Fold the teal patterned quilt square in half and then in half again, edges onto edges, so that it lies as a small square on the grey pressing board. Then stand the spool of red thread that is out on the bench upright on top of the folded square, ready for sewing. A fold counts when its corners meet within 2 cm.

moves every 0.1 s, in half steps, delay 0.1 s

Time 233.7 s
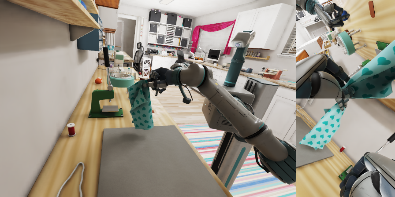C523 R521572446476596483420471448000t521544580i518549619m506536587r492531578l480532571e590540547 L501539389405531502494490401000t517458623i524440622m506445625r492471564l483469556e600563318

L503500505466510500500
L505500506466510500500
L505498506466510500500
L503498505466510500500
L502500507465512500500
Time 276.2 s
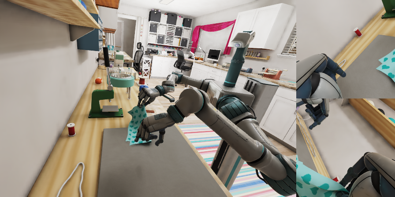C523 R498578411437574478457442431000t517530620i522545618m504541620r492528564l483531557e567556523 L506582350487599497599513499035t515489622i516415623m506464587r491469578l482468570e607577318

R512504502510486507500 L474512530500536494500t500496500i500511500
R513504504510486507500 L474512530500536494500t500496500i500507500
R511506503510486507500 L474514530500536494500t500495500
R512504502511488505500 L474512530500536494500t500493500
R512504502510488507500 L474512530500536494500t500500499i500505499
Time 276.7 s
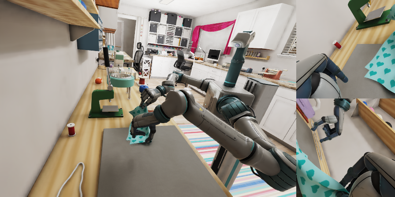C523 R501579412435572477470447421000t517530620i522545618m504541620r492528564l483531557e568553525 L499586358492600500594507466020t515481622i515429623m506464587r491469578l482468570e599570318

R511504503510486507500e508474507 L474512530500536494500t501493498i501510498m500501497r500501497l501500498
R511504503508486507500e511464505 L474512530499536496500t500497500i500499500m500500501r500500499l501499501
R511504503509488505500e510466503 L474512530499536496500m500500501r500500501
R510504501509490505500e508470500 L477512527500532494500r500500501
R506504500505492504500e506476500 L480510523499526496500l500500501
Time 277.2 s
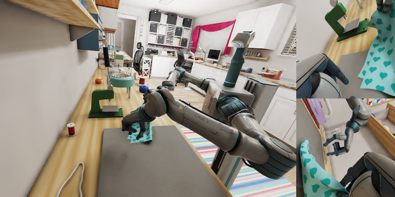C523 R504580413433570476483453413000t517530620i522545618m504541620r492528564l483531557e571545526 L492589366498600500577502436014t515476622i515430623m506464587r491469578l482468570e588559321

R504502501504494501500 L487508515499518498500
R502500501 L494502506
L499500502500502500500
hold
hold
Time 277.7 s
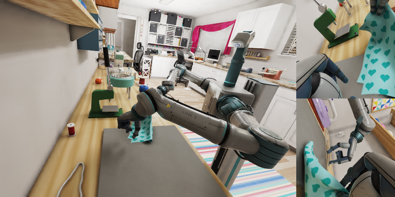C523 R505581413433570475486455412000t517530620i522545618m504541620r492528564l483531557e571543526 L490590369500600500570500428015t515476622i515429623m506464587r491469579l482468570e585557322

hold
L503510511500504500500
L508522523501508498500
L510528530501508498500
L508530528500508500500
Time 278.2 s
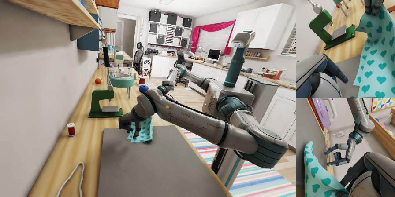C523 R505581413433570475486455412000t517530620i522545618m504541620r492528564l483531557e571543526 L491593372501600500567499426015t515476622i515429623m506464587r491469578l482468570e585557322

L506530523500506500500
L505528516
L504518507
hold
hold
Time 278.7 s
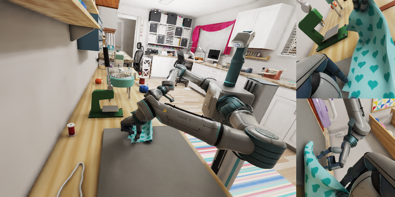C523 R505581413433570475486455412000t517530620i522545618m504541620r492528564l483531557e571543526 L492600377501600500565499424015t515476622i515429623m506464587r491469578l482468570e584557322

hold
hold
L498502501496498499500
L498504501
L500506500
L500506500
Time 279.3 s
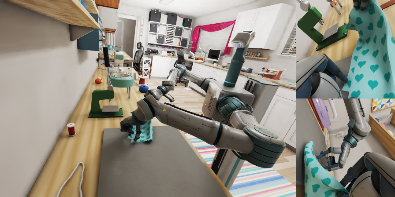C523 R505581413433570475486455412000t517530620i522545618m504541620r492528564l483531557e571543526 L492600377501600498565498424015t515476622i515429623m506464587r491469578l482468570e584557323

L500504500
L500504500
L500506500
L500508500
L500500500i500499500
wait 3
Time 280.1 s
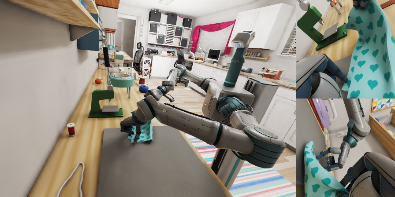C523 R505581413433570475486455412000t517530620i522545618m504541620r492528564l483531557e571543526 L492600377501600498565498424015t515476622i515429623m506464587r491469578l482468570e584557323

hold
hold
hold
L500504500i500499500
hold
L500506500
hold
L501508498
Li500498500
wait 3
Lt500495500i500502500
L497508497t500488500i501510499
L494508494
L492508491t500495500i501510499
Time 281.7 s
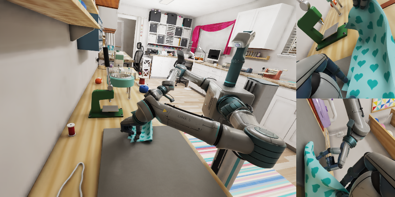C523 R505581413433570475486455412000t517530620i522545618m504541620r492528564l483531557e571543526 L491601376501600498565498424006t515470622i515434623m506464587r491469578l482468570e583557323

L492508491t500499500i500503500
L492508491t500496498i500499500m500501499r500500498
L492508491t500488496i501507498m500502496r500501496l501501497
L492508491t501484495i502512497l502501496
L493508489m500502496r500501496
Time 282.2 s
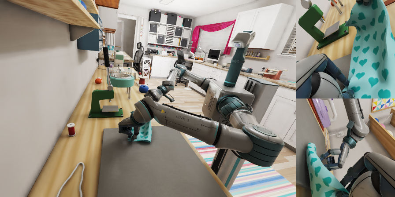C523 R505581413433570475486455412000t517530620i522545618m504541620r492528564l483531557e571543526 L490601375501600498565498424000t516459620i516442621m506465585r491469577l482468569e582556323

Lt500489496i501509497m500502496r500501496l502500496
Lt500490497m501502496r500501496l501501496
Lt500493498i501506498m501502496r500501496l501501496
Lt500494499i501504499m501502496r500501496l501501496
Lt500491497i501508498r500501496
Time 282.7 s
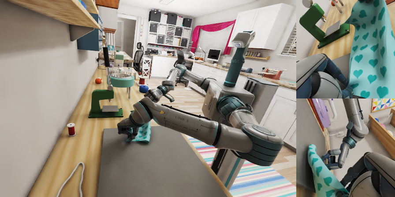C523 R505581413433570475486455412000t517530620i522545618m504541620r492528564l483531557e571543526 L489601374501600498565498424000t516457620i516442621m507465583r492471572l484470562e582556323

Lt500488496i501511497m500502496r500501496l500500498
Lt500489496r500501496l500499498
Lt500491498i501508498r500500496
L499508498t500493499i501505499m500501496l500499499
Lt499495499i500503499m500501496l500500501
Lt499497499i500503499r500499500l500500503
Lt499498500i500502500m501501496r500499502l500500505
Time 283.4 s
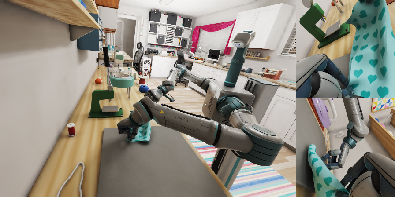C523 R505581413433570475486455412000t517530620i522545618m504541620r492528564l483531557e571543526 L489601374501600498565498424000t516457621i516442622m506465580r492471566l483469558e582556323

Lm501501498r500499503l500499506
Lt499499500i500501500m500501500r499499504l500499505
Lm500500502r499499504l500499505
Li500501500m500500503
Lr500500502l501500503
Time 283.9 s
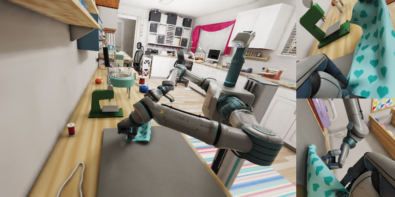C523 R505581413433570475486455412000t517530620i522545618m504541620r492528564l483531557e571543526 L489601374501600498565498424000t516457621i516441622m506465581r491470573l482469565e582556323

Lt499500500m500500503r500500501l501500503
Lr500500501
Lm500499503r500500501l500499502
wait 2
R490504493505494504500 L499508491501492498500i500501500
R477506485512484508500 L495508482501480498500
R473506479515478511500 L495508475500474500500l500500501
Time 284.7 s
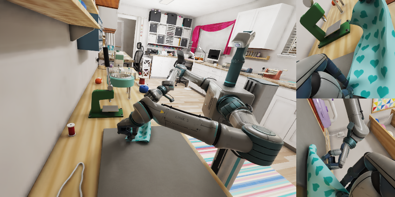C523 R503581412433569475490457410000t517530620i522545618m504541620r492528564l483531557e571540523 L489601373502600498568498427000t517457621i516441622m506465582r492469576l482468568e583557323

R472506477517476512500 L496508474500472500500
R471508479517478512500 L496508474498472499500
R470506481517478512500 L496508474498474499500m500499503
R479506487512484508500 L497508482500482500500
hold
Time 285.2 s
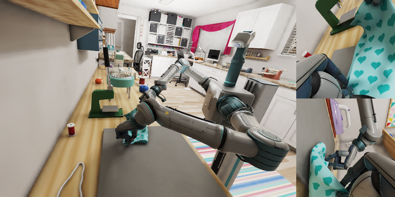C523 R496582407431566471511471405000t517530620i522545618m504541620r492528564l483531557e571529512 L488601367502600498583498444000t517457621i516441622m506465582r492469576l482468568e586559322

hold
L499508498
hold
hold
Lm500500502
hold
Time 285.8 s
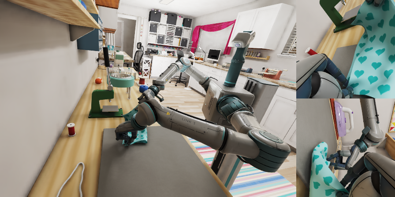C523 R495583407431566471515473405000t517531620i522545618m504541620r492528564l483531557e571528509 L487601366502600499585498447000t517457621i516441622m506465583r492469576l482468568e586559321

L499502498
L499490498
L497476497
L499462496
L501458490
L501460484
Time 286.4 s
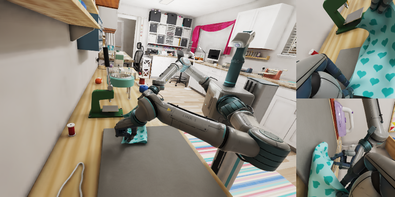C523 R495583407431566471515473405000t517531620i522545618m504541620r492528564l483531557e571528509 L487594365502600499585498447000t517458621i516442622m506465583r492469576l482468568e586558322

L501464482
L501468482
L500476485
L500488492498500499500
hold
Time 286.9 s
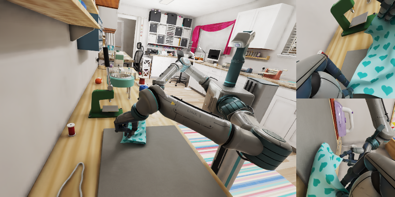C523 R495583407431566471515473405000t517531620i522545618m504541620r492528564l483531557e571528509 L487587361502600499585498447000t517458621i516442622m506465583r492469576l482468568e586557322

hold
hold
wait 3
L493510510
L485520521
L484526526
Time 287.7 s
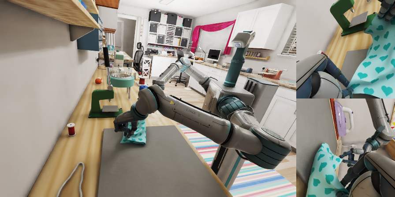C523 R495583406431566471515473405000t517531620i522545618m504541620r492528564l483531557e571528509 L486589363502600498585497447000t517458622i516442622m506465584r492469576l482468568e585556322

L486528525
L489530522
L492532520
L493532517
L496530513
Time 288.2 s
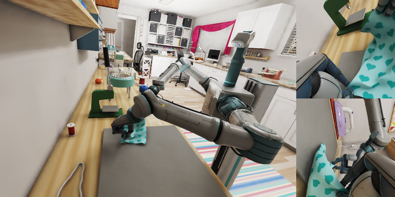C523 R495583407431566471514473405000t517531620i522545618m504541620r492528564l483531557e571528509 L483597369502600498585497447000t517458622i516442622m506465584r492469576l482468568e582555324

L498518508
L499506504
hold
hold
L499502502i500499500r500500501
L501504504t499502500i500498500m500500502l501499501
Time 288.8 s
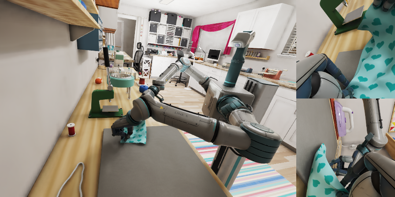C523 R495583407431566471515473405000t517531620i522545618m504541620r492528564l483531557e571528509 L483599370502600498585497447000t517458622i516442622m506464584r492469576l482468568e581555324

L501502504t498508501i499495501l501499502
Lt498511500i499494501m500499502r500499501
Lt499509500m500499502l500500502
hold
hold
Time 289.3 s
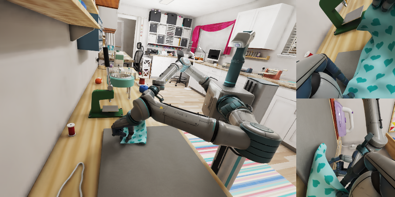C523 R495583407431566471515473405000t517531620i522545618m504541620r492528564l483531557e571528509 L483600371502600498585497447005t515469622i515435623m506464587r492468578l482468571e581555324

Lt500501500
L500496500
L498476499
L495454494
L496440478500508500500
L496438459500518500500
